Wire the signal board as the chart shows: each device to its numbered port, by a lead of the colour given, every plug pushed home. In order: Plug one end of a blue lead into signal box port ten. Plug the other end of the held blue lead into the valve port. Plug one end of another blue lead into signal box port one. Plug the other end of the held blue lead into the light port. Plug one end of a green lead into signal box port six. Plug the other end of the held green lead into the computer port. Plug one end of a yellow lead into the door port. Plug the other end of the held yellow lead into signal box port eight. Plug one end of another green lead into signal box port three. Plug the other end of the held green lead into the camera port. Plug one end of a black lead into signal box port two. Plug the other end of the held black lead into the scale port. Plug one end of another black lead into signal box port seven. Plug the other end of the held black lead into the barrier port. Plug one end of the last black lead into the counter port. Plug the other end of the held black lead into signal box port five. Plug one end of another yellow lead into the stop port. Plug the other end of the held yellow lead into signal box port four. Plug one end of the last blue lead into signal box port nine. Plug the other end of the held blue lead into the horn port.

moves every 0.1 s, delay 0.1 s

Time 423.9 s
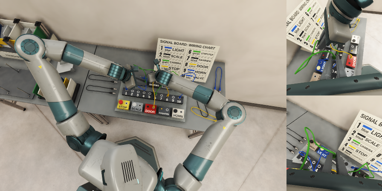C570 R512733379485582555597500526013e591674294 L497726358555582514526500403012e384632352

L493501504500499500500
R499499499 L483503510500496500500
R492501501 L469505519500492500500
R482503504 L458508525500489501500
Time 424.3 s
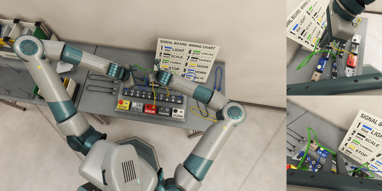C570 R512734379485582555597500526013e591674294 L494727360555582515528499404012e382633351

R468507509 L449510531500486502500
R456510513 L444511535500484502500
R446513517501501500500 L441512537500483502500
R441514519 L440512538500483501500e449539484
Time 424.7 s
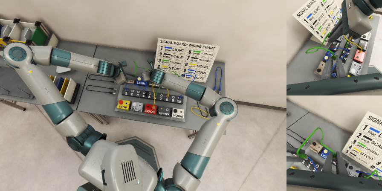C570 R502736383485582555597500526013e585675299 L478730371551583523542499409012e367641348

R439517520 L439512537500483501500e450543482
R441522519 L439512537501482501500e452547481
R447532518 L439512537501482501500
R456541516 L440512537501482501500
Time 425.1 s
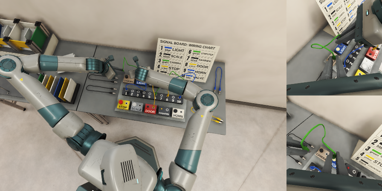C570 R482743390486582555597500525013e567679309 L459734383546583532558499419012e350654342

R470549514 L443511536501483500500
R483553510 L446510534502484500500
R493547506 L455508528502487500500
R498537503 L465506521501490500500
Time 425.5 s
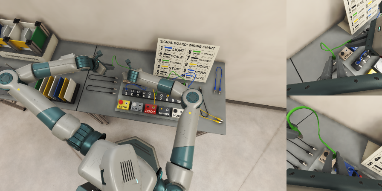C570 R472758395486582555597500525013e555688315 L440738395540582541572499430012e337674335

R500522501 L479503512
hold
R501503499 L496499501
hold
